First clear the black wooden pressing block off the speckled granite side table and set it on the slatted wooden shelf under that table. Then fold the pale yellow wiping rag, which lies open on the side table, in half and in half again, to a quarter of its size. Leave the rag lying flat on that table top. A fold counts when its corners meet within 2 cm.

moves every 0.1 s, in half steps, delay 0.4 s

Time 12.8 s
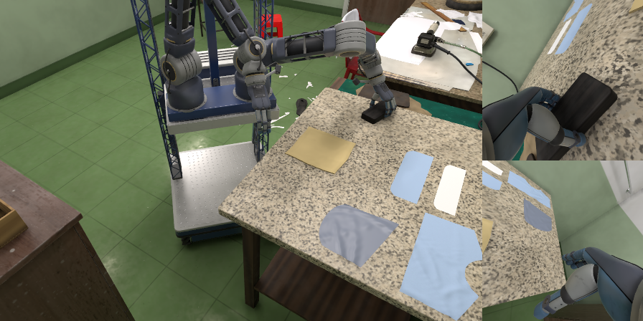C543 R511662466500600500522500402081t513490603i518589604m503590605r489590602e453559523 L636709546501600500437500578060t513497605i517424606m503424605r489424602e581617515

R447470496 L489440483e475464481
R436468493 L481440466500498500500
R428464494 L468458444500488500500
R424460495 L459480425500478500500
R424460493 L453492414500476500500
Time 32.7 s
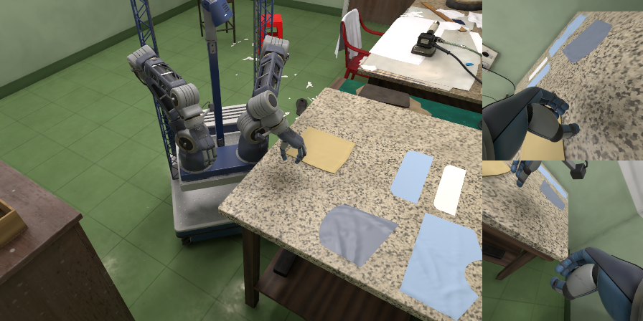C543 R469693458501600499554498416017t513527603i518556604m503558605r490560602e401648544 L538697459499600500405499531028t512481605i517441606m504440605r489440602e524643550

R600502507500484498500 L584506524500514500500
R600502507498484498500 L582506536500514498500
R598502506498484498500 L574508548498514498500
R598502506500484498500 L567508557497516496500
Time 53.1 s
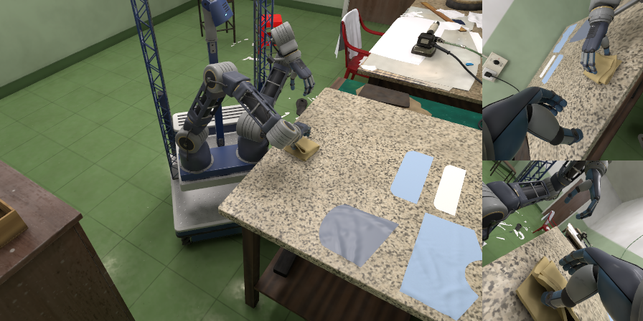C543 R545703492519594529552466579054t512506604i518573606m503573605r490573602e475650517 L549678538500600500426500568046t513490605i518432605m503431605r489431602e543684616

R501502504480500513500
R501502506480500513500
R501504506482500513500
R501504506485500510500
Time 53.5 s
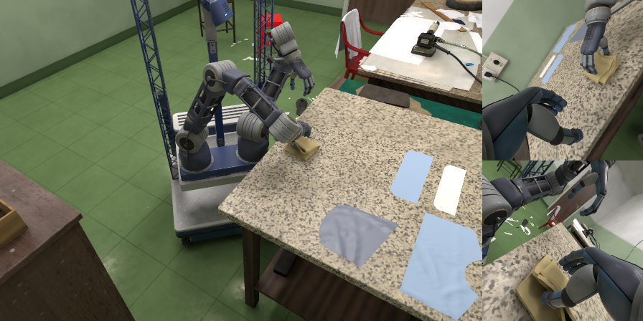C543 R545703492513597519553477581054t512506604i518573606m503573605r490573602e475650518 L549678538500600500426500568046t513490605i518432605m503431605r489431602e543684616

R501502504489500506500
R498500500492500503500
R493500491496500503500
R487500482
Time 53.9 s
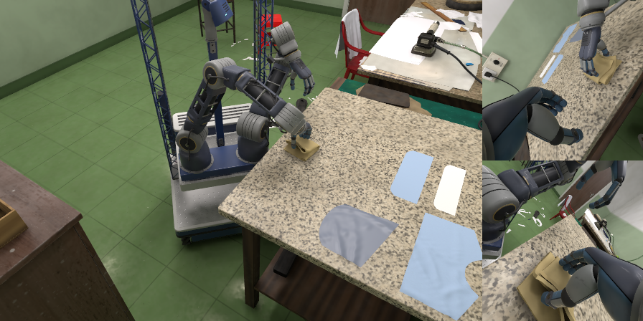C543 R545704492503600505555494583054t512506604i518573606m503573605r490573602e475649521 L549678538500600500426500568046t513490605i518432605m503431605r489431602e543684616

R482500472
R477498467
R475498467
R475498465
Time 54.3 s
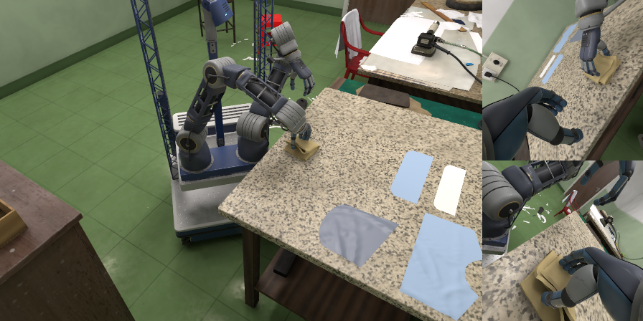C543 R544705491500600500555500584054t512506604i518573606m503573605r490573602e475649522 L549678538500600500426500568046t513490605i518432605m503431605r489431602e543684616

R475498465
R477496467
R477490469
R482480476e505504493
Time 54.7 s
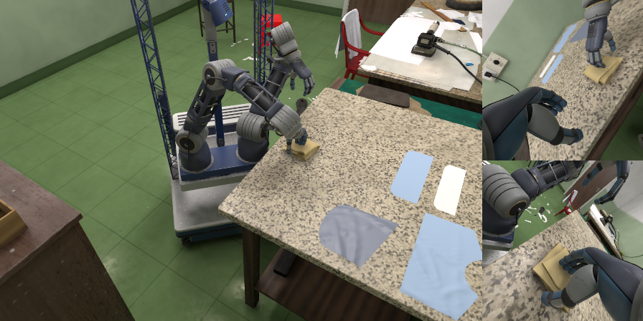C543 R540705483500600500555500584054t512506604i518573606m503573605r490573602e474649520 L549678538500600500426500568046t513490605i518432605m503431605r489431602e543684617

R492466489
R506456501
R526460514
R545470528
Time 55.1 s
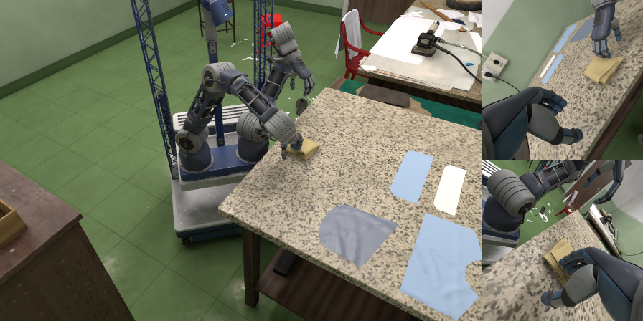C543 R534703476500600500555499584054t512506604i518573606m503573605r490573602e474650516 L549678538500600500426500568046t513490605i518432605m503431605r489431602e543684617

R556484534
R555494532
R549498529
R540496524
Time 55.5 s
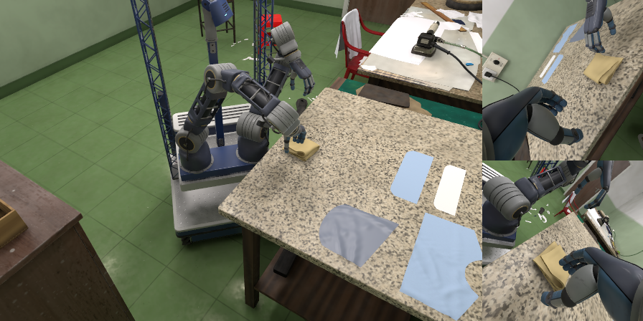C543 R538695477500600500555500584054t512506604i518573606m503573605r490573602e476651516 L549678538500600500426500568046t513490605i518432605m503431605r489431602e543684616

R531498520
R520498515
R509498507
R502498502
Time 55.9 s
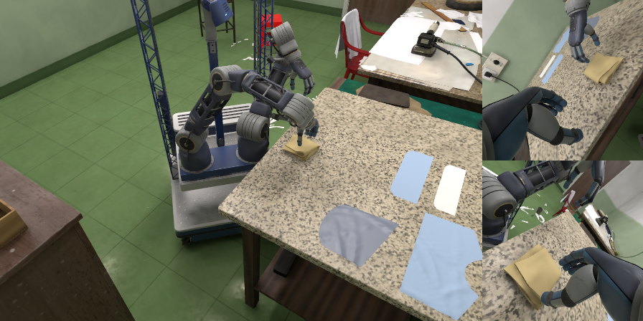C543 R550694484500600500555500584054t512506604i518573606m503573605r490573602e481653517 L549678538500600500426500568046t513490605i518432605m503431605r489431602e543684616

hold
hold
R498512500t500502500i500501500r500498500
R498526500t501509500i500497500m500497500e503502510
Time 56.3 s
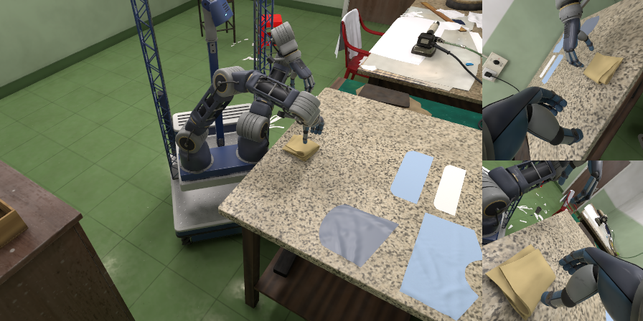C543 R554694486500600500555500584054t512506604i518573606m503573605r490573602e483655517 L549678538500600500426500568046t513490605i518432605m503431605r489431602e543684616

R498532502t500502500i500497500m500498500
R498534502t500509500i500495500m500497500
R498532502t500497500i500499500m500500499
R498528500m500501500
R500520500t500495500m500501500
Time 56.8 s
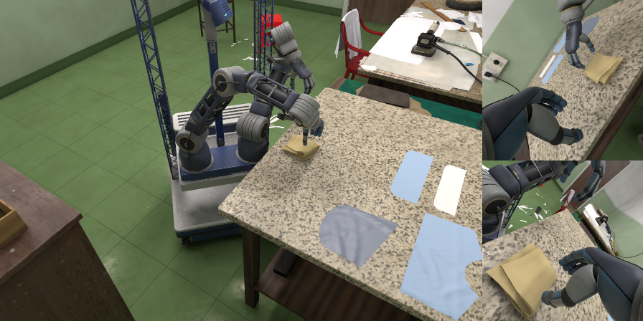C543 R554696486500600500555499584051t513509604i518573606m503572605r490572602e484655517 L549678538500600500426500568046t513490605i518432605m503431605r489431602e543684616

R500514500i500501500
hold
R498500500
hold
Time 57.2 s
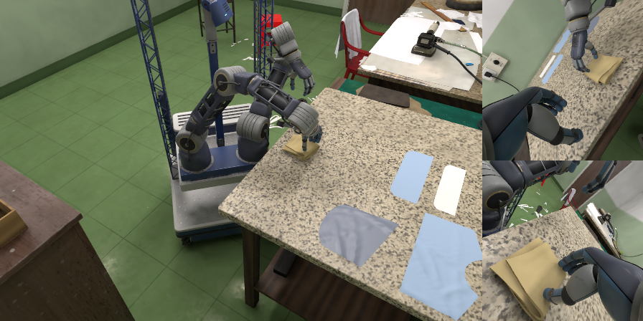C543 R554704486500600500555499584047t513510604i518570606m503570605r490571602e484655518 L549678538500600500426500568046t513490605i518432605m503431605r489431602e543684616

hold
R498480502t500486500i500512500m500512500r500511500
R498458500t500482499i500513500m500513500r500513500
R497442496t500488499
R497432490t500497500
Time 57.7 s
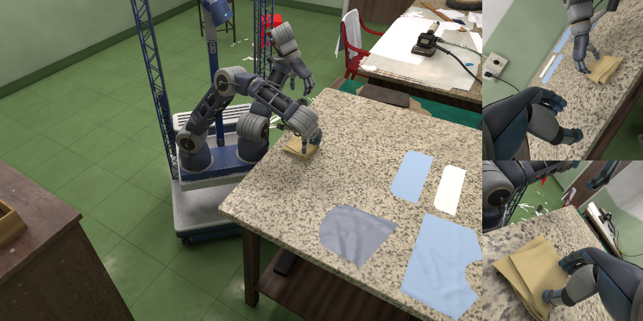C543 R554706486500600500555500584049t513509604i518570606m503571605r490571602e484655518 L549678538500600500426500568046t513490605i518432605m503431605r489431602e543684616

R492426473
R489428455t500502500
R489438451
R488452457
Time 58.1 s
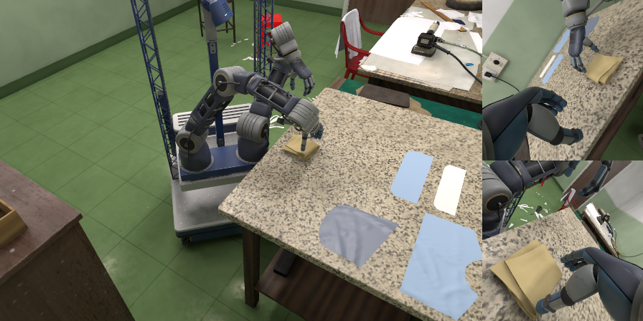C543 R554698485500600500555500584077t513493604i518583606m503583605r490583602e484655517 L549678538500600500426500568046t513490605i518432605m503431605r489431602e543684616

R489464467
R493474477
R496486488
hold
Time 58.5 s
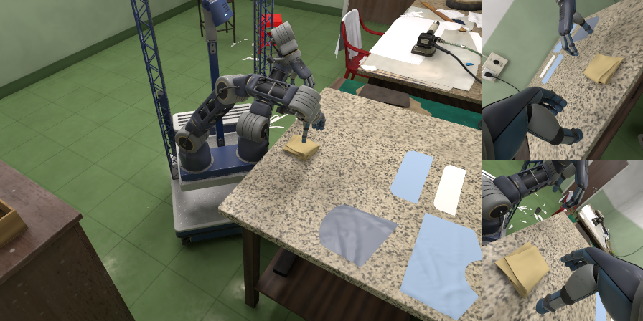C543 R552683477500600500555500584076t513495604i518583606m503584605r490584602e486659508 L549678538500600500426500568046t513490605i518432605m503431605r489431602e543684616

hold
hold
hold
hold
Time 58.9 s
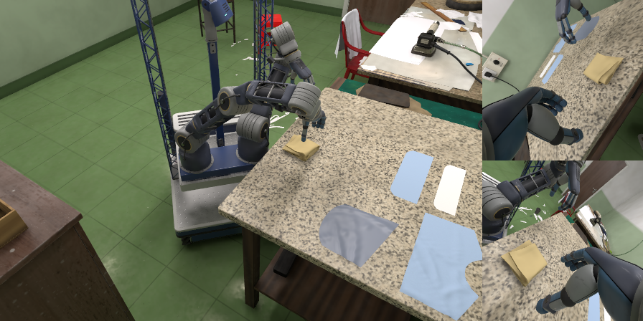C543 R550677471500600500555500584076t513495604i518583606m503584605r490584602e488664500 L549678538500600500426500568046t513490605i518432605m503431605r489431602e543684616

hold
hold
hold
hold
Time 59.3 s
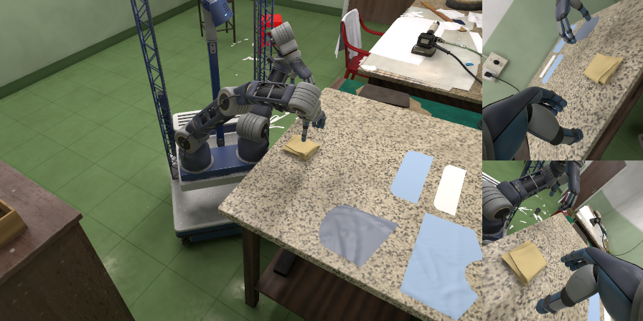C543 R551677471500600500555500584076t513495604i518583606m503584605r490584602e488664500 L549678538500600500426500568046t513490605i518432605m503431605r489431602e543684616

hold
hold
hold
hold
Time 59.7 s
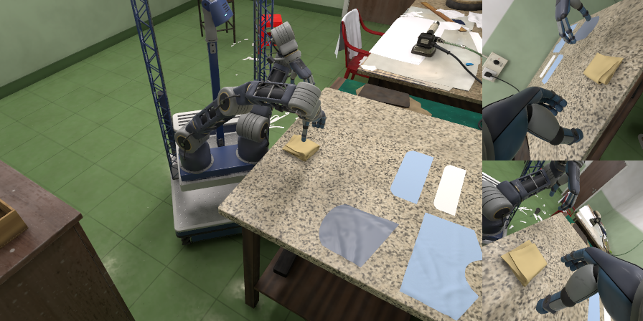C543 R551677471500600500555500584076t513495604i518583606m503584605r490584602e488664500 L549678538500600500426500568046t513490605i518432605m503431605r489431602e543684616

done
